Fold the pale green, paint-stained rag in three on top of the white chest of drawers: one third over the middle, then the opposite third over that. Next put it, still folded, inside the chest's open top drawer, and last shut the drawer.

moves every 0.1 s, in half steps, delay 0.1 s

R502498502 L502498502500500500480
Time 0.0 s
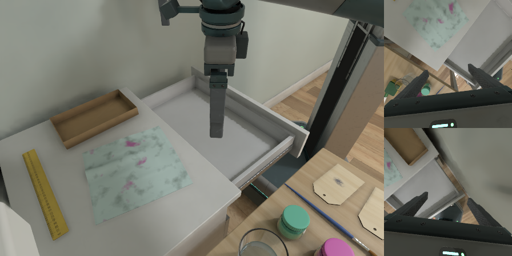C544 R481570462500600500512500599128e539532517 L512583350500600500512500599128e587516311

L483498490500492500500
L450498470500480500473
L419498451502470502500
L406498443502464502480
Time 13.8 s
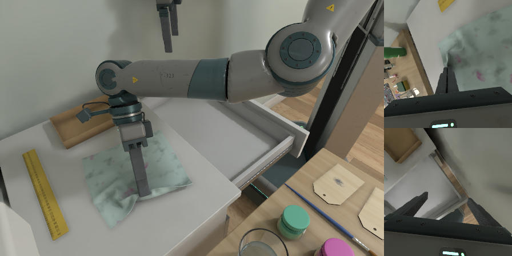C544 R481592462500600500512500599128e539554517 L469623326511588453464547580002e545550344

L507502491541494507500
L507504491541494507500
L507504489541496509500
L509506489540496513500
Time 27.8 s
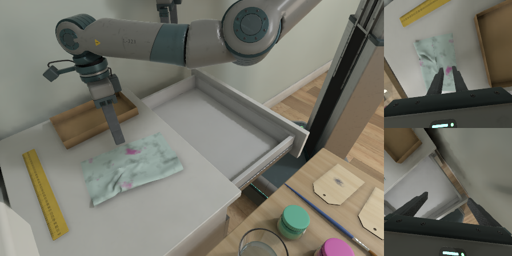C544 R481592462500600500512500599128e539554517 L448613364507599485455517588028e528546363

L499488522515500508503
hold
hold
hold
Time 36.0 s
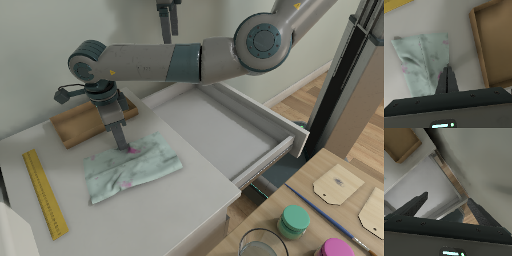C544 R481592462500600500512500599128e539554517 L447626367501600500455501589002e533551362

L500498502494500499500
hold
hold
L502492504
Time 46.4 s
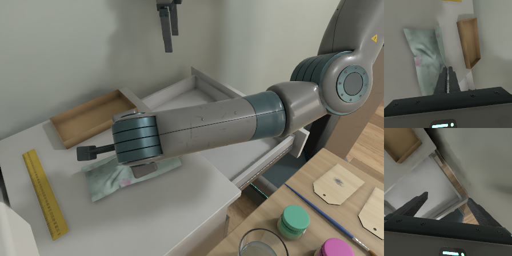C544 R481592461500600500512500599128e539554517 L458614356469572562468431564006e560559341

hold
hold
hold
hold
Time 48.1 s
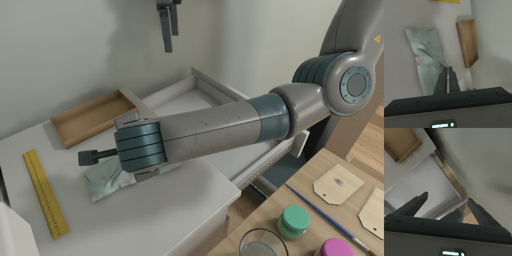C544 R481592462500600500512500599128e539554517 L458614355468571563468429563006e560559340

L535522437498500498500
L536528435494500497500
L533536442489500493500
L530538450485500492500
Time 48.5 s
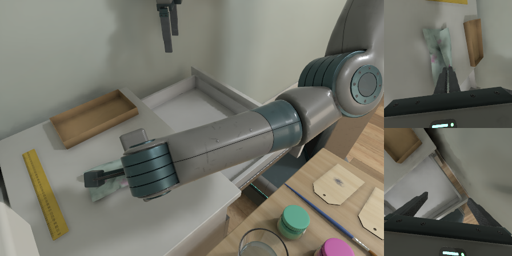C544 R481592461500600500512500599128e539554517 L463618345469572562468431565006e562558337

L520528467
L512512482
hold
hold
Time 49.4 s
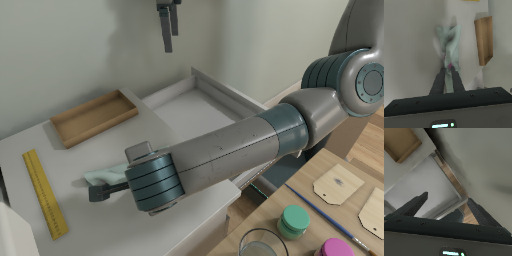C544 R481592462500600500512500599128e539554517 L466622340471577558465436568020e562556336

L502496502
L502494500498500500500
L505480493485500494500
L510466487472498487504
L511458491465492480500
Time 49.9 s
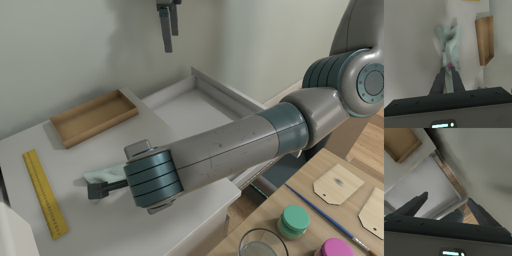C544 R481592462500600500512500599128e539554517 L466621339473579555464439571020e563556335

L508462499467486478505
L500472516473476477500
L495478527477468479500
L492484535479462478500
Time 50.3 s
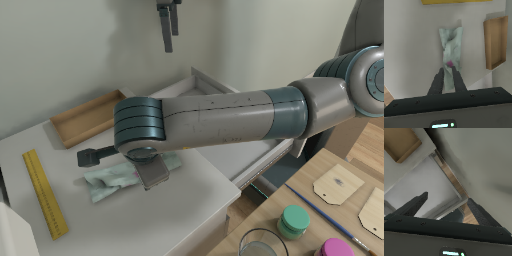C544 R481592462500600500512500599128e539554517 L467616339479591537451458576025e564554332

L493486541481460478503
L491486541481460478500
L491486543483460478500
L491486541481460478500
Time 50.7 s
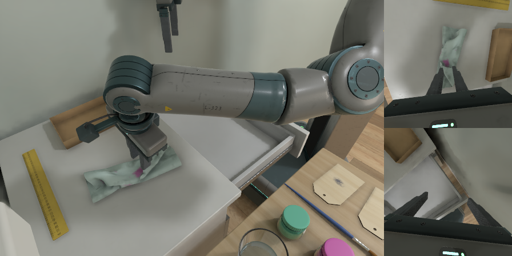C544 R481592462500600500512500599128e539554517 L465614345485596522430474567028e561556335

L491484543481460480500
L493484543481460480500
L495484543481460480504
L495484543481462478500
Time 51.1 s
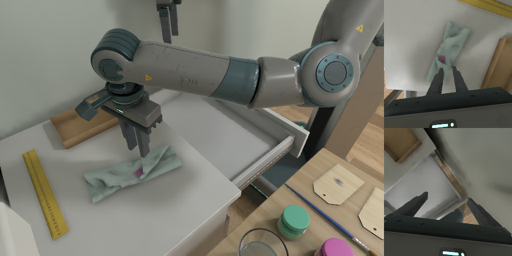C544 R481592462500600500512500599128e539554517 L463612352493599509414489550029e554556342

L495484543483464480500
L496486531488474485500
hold
hold
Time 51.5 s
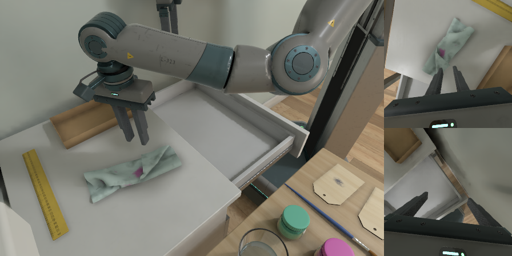C544 R481592462500600500512500599128e539554517 L462610358503600500406503533032e545556350

hold
hold
L502498502
hold
hold
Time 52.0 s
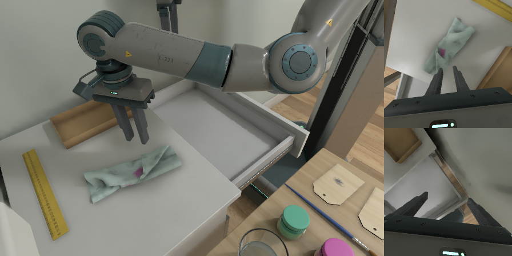C544 R481592461500600500512500599128e539554517 L462610358503600499405503532032e544556351

L502498502
L502498502
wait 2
L503530510498502496500
L504562516495504493500
L504580518495504491500
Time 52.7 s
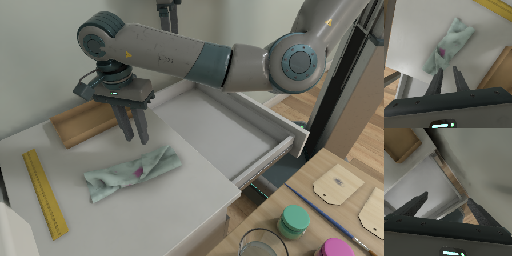C544 R481592462500600500512500599128e539554517 L462611359503600499406504533032e544556351

L501574512495502493500
L503560508
L504548503498500500491
L506530501
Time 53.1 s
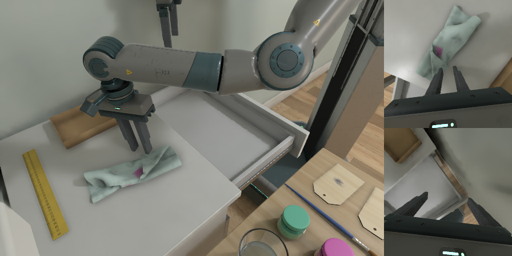C544 R481592462500600500512500599128e539554517 L462624361509600497406509534032e542557357

L510514499500500500492
L514510498
L514510496500500500492e507500491
L516510496500500500492
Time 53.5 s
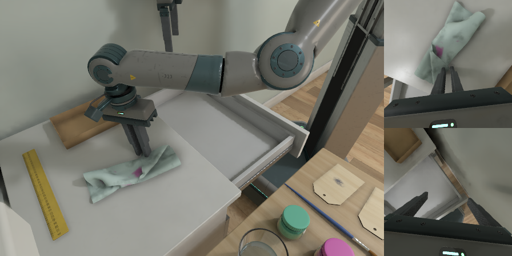C544 R481592462500600500512500599128e539554517 L463626361508600496406509534015e542558358

L514510496502500500495
L516510498
hold
hold
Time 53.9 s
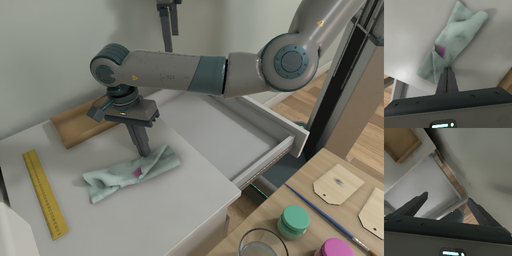C544 R481592462500600500512500599128e539554517 L464626360508600496406509534001e544558356

L510510499502500500500
L514502498505500509500
L518492496508500519500
L524482495511500527500
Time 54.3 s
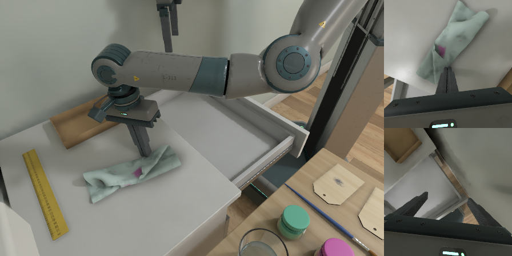C544 R481592462500600500512500599128e539554517 L465626360507600497406507534001e545559355

L524472495512500531500
L520464496512500533500
L518464496512500531500
L514474498509500521500
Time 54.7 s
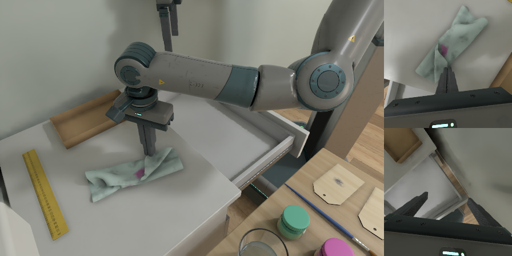C544 R481592461500600500512500599128e539554517 L468623359490599503407490534001e559564347

L508486499
hold
L500496500500500502500
hold
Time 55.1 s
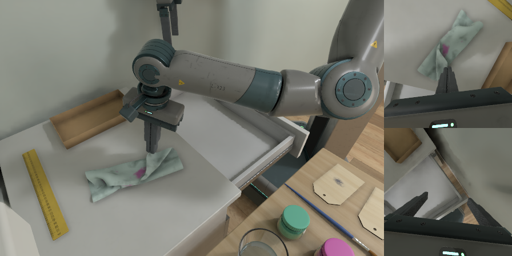C544 R481592462500600500512500599128e539554517 L469620358481598507408480534001e566565343

L502496502
hold
hold
L512492497505500511500
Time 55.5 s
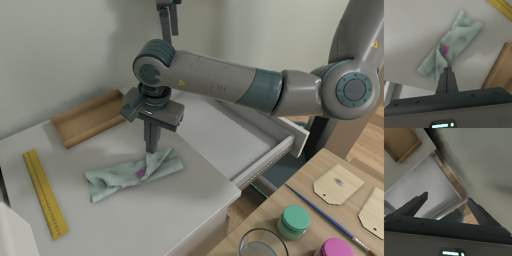C544 R481592462500600500512500599128e539554517 L469620358481598507408479534001e567565343

L523486491509500525500
L533482486512500535500
L534480484513500539500
L535484486515500538500
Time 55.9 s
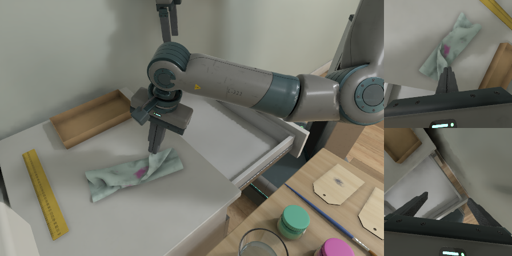C544 R481592462500600500512500599128e539554517 L472619357470595510411469532001e576567340

L534488484513500537500
L538498481510500529500
L544508481507500521500
L546518480506500515500
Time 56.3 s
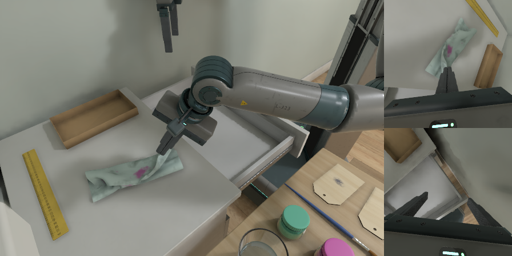C544 R481592462500600500512500599128e539554517 L478617354452586517419449530001e594570337

L548524480506500513500
L546526480503500512500
L544524481503500510500
L533516486
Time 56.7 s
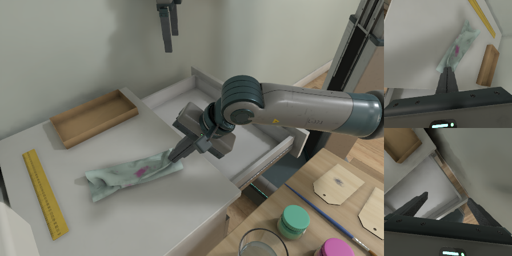C544 R481592462500600500512500599128e539554517 L485621351445581520424441528001e607570337

L517508494500500504500
hold
hold
hold
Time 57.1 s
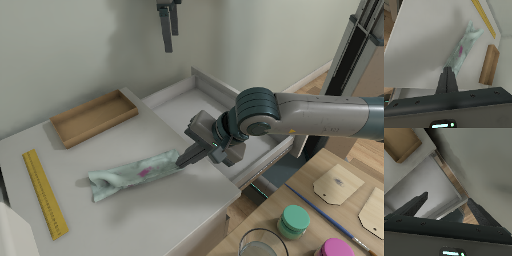C544 R481592462500600500512500599128e539554517 L489623349443579521426439527001e613570337

hold
hold
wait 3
L502498502500500500515
hold
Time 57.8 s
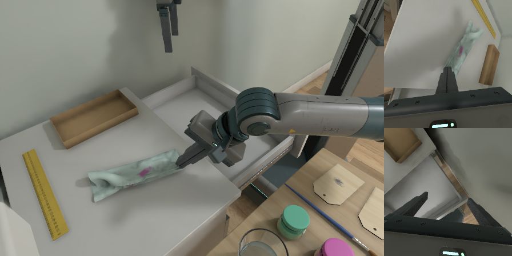C544 R481592462500600500512500599128e539554517 L489623349443579521426439527001e613570337

hold
hold
L506484499497500490504
L511462495491502473500
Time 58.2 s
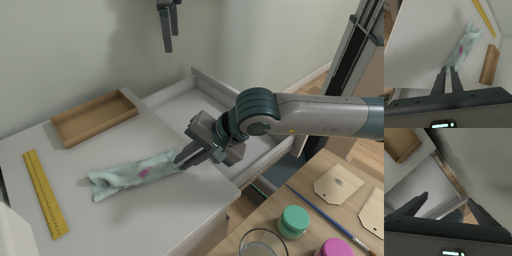C544 R481592462500600500512500599128e539554517 L489623349443579521426439527020e613570337

L492450485479512464500
L454456473472532469500
L415470466467550478504
L390480461466560482500
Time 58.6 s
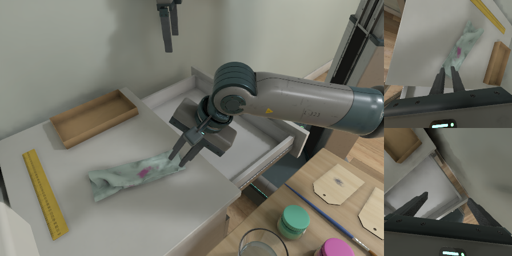C544 R481592462500600500512500599128e539554517 L485617346458590516420456541024e601565330

L380484458464564486500
L376484457464564486500
L376484457466564488504
L374484457466564488500
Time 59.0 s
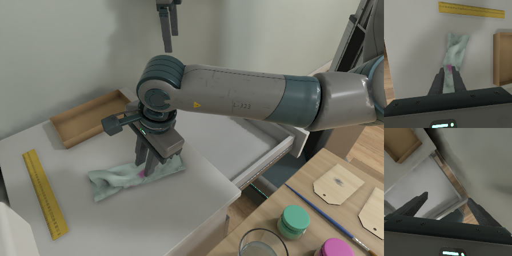C544 R481592461500600500512500599128e539554517 L465615339472595510439474575028e573554328

L376484459466564488500
L379484462466562488500
L395484466469554490500
L431488480479536494500
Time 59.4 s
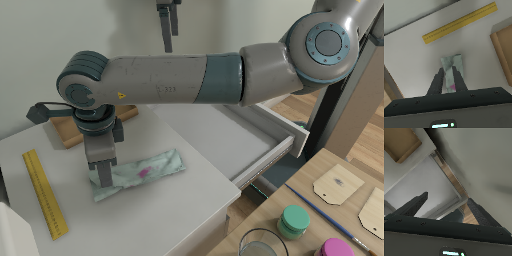C544 R481592462500600500512500599128e539554517 L444614332481598501469493595028e545544337

L469492492488518499503
hold
hold
hold
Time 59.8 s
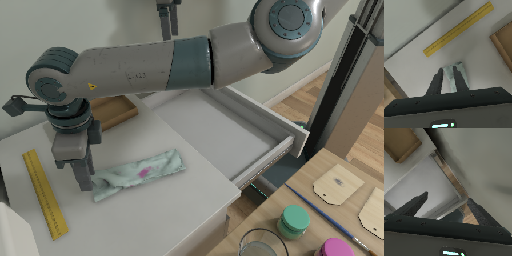C544 R481592462500600500512500599128e539554517 L438613330483598496480500598031e534538344

hold
hold
hold
hold
